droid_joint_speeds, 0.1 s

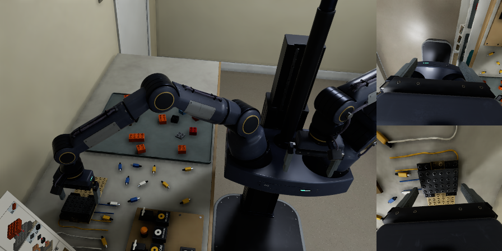R joints 53 43 -11 53 -2 66 -60, 345 -708 47, 0 0 -100, 1 -100 0, 110. L joints -42 20 10 100 -16 77 58, 308 -21 264, 0 0 -100, 0 -100 0, 110. Torso joints 480. Base. Camera 945 -304 906, -77 -7 -64, -12 99 4

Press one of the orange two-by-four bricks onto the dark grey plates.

[0.03, -0.31, -0.01, 0.27, -0.02, 0.03, -0.08, 0.00, 0.00, 0.00, 0.00, 0.00, 0.00, 0.00, 0.00, 0.00, 0.000, 0.000, 0.000, 0.00]
